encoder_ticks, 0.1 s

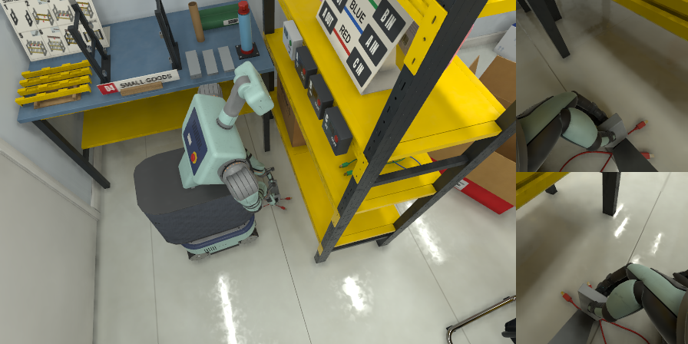R joints 38 0 -60 41 136 56 4, 391 -25 173, 52 48 -71, 0 -83 -55, 11, tips 14 27 104, 18 49 105, 5 52 105. L joints 32 10 -46 55 148 44 -32, 410 79 173, 29 -60 -74, -25 -80 55, 10, tips 12 -27 104, 17 -49 105, 4 -50 105. Torso joints 7. Base. Camera 107 -757 1829, 12 49 -86, 95 -32 -5
2484,2048,1365,2511,3592,2689,2094,11,14,27,104,18,49,105,5,52,105,2410,2167,1528,2672,3726,2549,1683,10,12,-27,104,17,-49,105,4,-50,105,7,0,0,2048

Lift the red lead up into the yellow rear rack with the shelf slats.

2481,2048,1367,2515,3592,2694,2093,0,18,48,96,16,38,100,4,44,102,2407,2168,1527,2675,3727,2551,1681,0,14,-48,96,17,-39,102,3,-42,102,7,0,0,2048
